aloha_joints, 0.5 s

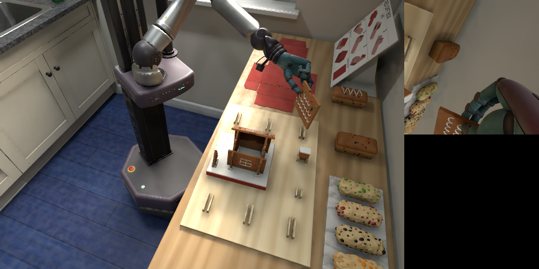R joints -98 56 -78 102 -8 0 -23, 576 300 1059, 81 -54 -24, 52 84 -16, 1, tips 15 37 124, 23 53 125, 6 53 125, -10 43 56, -22 42 51. Torso joints 635. Base. Camera 951 -358 1612, -55 38 -74, 58 81 -1
[-1.706, 0.982, -1.356, 1.783, -0.138, -0.005, -0.399, 0.01, 0.015, 0.037, 0.124, 0.023, 0.053, 0.125, 0.006, 0.053, 0.125, -0.010, 0.043, 0.056, -0.022, 0.042, 0.051, 0.635, 0.000, 0.000, 0.000]

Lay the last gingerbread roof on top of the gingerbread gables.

[-1.289, 0.472, -1.335, 2.140, -1.087, -0.816, -0.829, 0.00, 0.017, 0.056, 0.117, 0.021, 0.044, 0.121, 0.005, 0.044, 0.120, -0.010, 0.042, 0.056, -0.021, 0.041, 0.051, 0.635, 0.000, 0.000, 0.000]
